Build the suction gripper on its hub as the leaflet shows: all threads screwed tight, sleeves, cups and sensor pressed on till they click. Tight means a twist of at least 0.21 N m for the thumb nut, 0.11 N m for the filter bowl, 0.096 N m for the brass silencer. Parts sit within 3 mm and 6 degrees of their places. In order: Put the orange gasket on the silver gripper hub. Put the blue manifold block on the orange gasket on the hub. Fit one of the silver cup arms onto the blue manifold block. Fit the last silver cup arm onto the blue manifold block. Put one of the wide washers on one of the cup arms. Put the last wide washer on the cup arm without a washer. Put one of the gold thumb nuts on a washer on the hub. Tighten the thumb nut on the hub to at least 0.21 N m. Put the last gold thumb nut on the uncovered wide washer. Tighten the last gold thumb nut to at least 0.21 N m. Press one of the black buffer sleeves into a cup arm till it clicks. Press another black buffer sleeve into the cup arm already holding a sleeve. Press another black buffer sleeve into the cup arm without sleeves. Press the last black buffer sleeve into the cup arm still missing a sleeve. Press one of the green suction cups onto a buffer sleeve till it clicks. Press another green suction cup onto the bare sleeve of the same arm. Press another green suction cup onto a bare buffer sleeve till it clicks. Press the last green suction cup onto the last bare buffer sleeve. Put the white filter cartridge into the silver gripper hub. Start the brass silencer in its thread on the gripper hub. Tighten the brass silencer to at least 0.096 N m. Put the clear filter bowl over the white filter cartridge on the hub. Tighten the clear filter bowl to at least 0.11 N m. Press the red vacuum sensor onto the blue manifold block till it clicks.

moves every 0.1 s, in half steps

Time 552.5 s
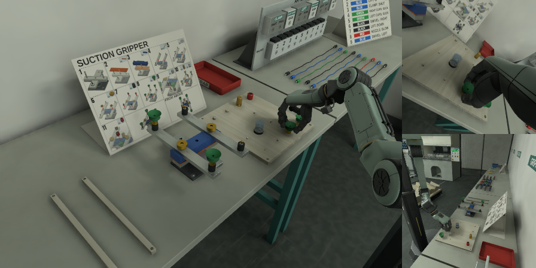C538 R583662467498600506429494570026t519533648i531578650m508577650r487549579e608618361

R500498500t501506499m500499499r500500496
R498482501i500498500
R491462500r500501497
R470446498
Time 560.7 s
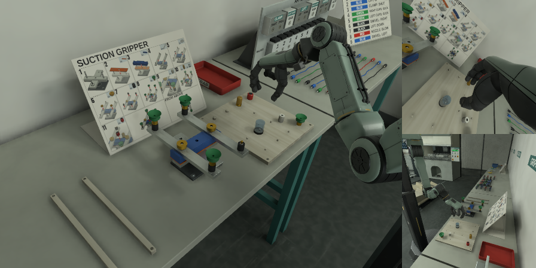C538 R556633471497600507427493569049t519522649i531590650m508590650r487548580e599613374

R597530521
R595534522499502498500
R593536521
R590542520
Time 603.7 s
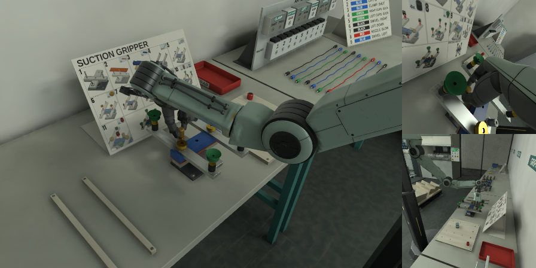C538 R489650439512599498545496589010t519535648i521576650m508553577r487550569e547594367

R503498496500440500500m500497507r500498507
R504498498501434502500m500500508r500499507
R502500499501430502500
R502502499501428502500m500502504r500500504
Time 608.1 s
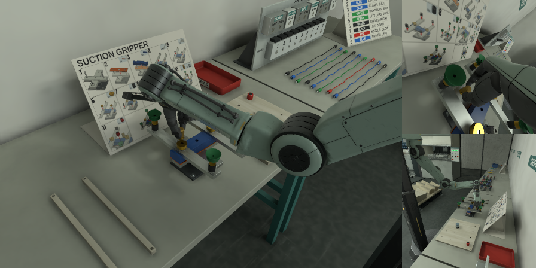C538 R490650439512599501528496596008t519537648i521575651m509553576r487551567e552600364

R502500499501432502500t500498500i500501500
R502500499500428500500t500499500i500501499
R502500499500428500500
R502500499501432502500m500500501r500500501
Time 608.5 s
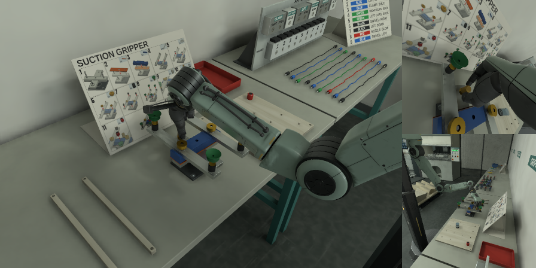C538 R490650439511599507475496597010t519535648i521576650m509553576r487551567e566609359

R502500499499434503500m500499507r500498506
R502500499499436503500m499500508r500497508
R502500499499438503500m499499510r500498508
R500500500499440503500r500500506
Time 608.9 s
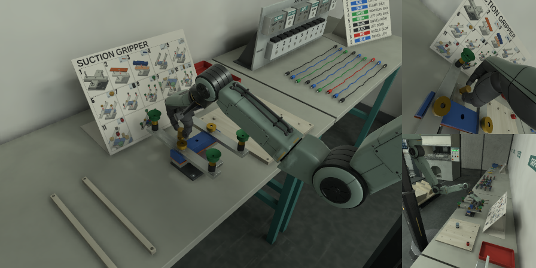C538 R490650439507599511437496577010t519535648i521577650m508553582r487548574e575613359

R501500502498440501500i499500500m500499504r500500504
R503500501498438501500m500500503
R503500501498438501500m500501502
R503500501498438501500m500501502r500500501
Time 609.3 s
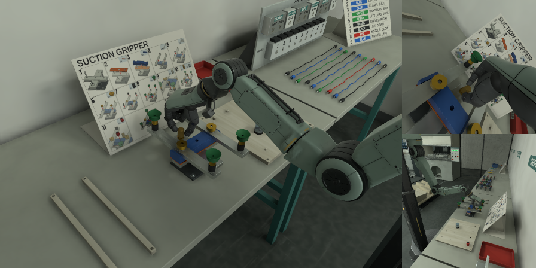C538 R490650439501599512409496541010t519535648i521577650m508551588r487548579e577612364

R501498502498438501500
R501500502498434501500
R501500502498430501500
R501498502498432501500t500501500
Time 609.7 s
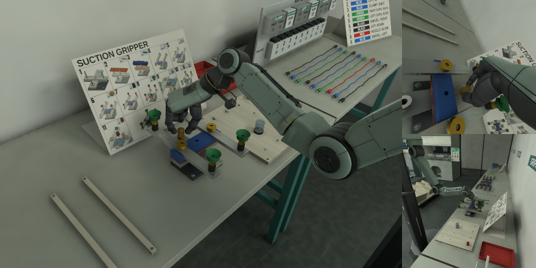C538 R490651439495599512400496492010t519535648i521577650m508552589r487548580e575607374

R501498502497444499500t500504500i500496500
R500498500497464499500
R500498500497510499500
R499500498497552499500i500499499
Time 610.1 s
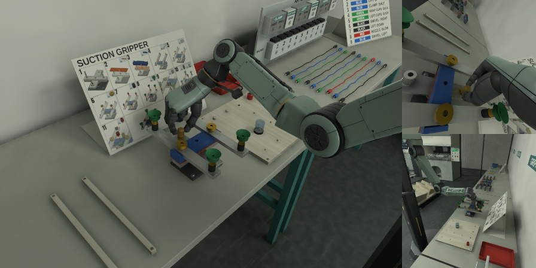C538 R490650439492599509406496465007t519538649i521575650m508552590r487548580e572602380

R500500496500570500500t501506498i501495498m500500498r500500498
R500498496500570500500t502510497i501491497m500500496r500500496
R497498499501566502500t502510497i501490497
R498500501501566502500m500500496r500500496
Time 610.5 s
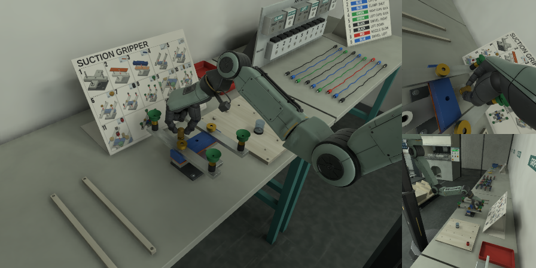C538 R490651439498599511401496515005t519539648i521574649m508553586r487548576e576610368

R498500501502564499500m500500496r500500497
R497498499502562499500m500500496r500500497
R497498499503560501500m500500496r500500497
R498500501503560501500
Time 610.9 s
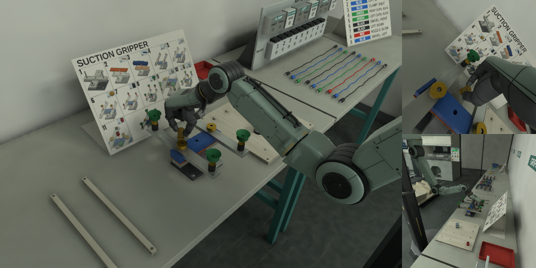C538 R490651439503599511420496559005t519539648i521574649m508553582r487548573e577613361

R498500501502562499500i501491498m500500496r500501497
R498498501500562500500
R498500501500562500500m500500497r500501497
R498500501501564497500m500501498r499501498
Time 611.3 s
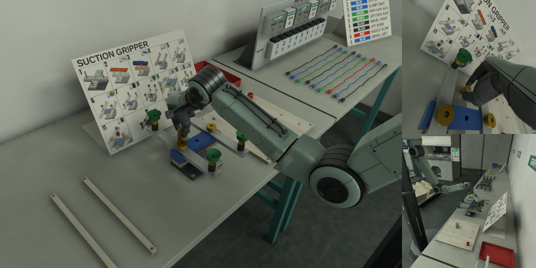C538 R490651439507599508456496590005t519539648i521574650m508553578r487549569e571612359

R498500501501568497500
R500500500500570500500t502510497m500501499r500502499
R500500500500572500500
R498500501499572498500
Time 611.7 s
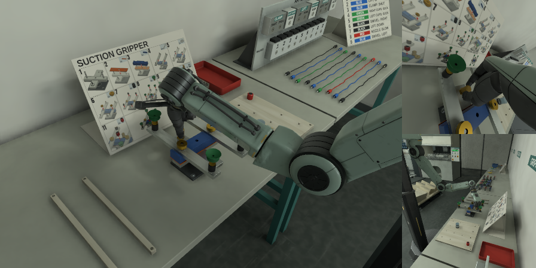C538 R490651439510599504508496600006t519539648i521574650m508554576r487551568e559605361

R499500503499570498500t502507498i501493498
R500500500499558498500t500503499i500498499
R500500500499540498500t501500500i500501500
R500498500499522498500t500499500
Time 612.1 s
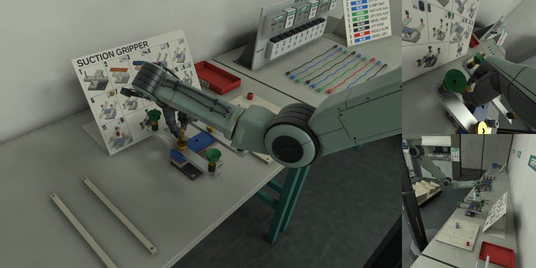C538 R490651439511599499549496587007t518538648i521575650m508554576r487552568e546594367

Ri500501500
hold
hold
R500500500500472500500
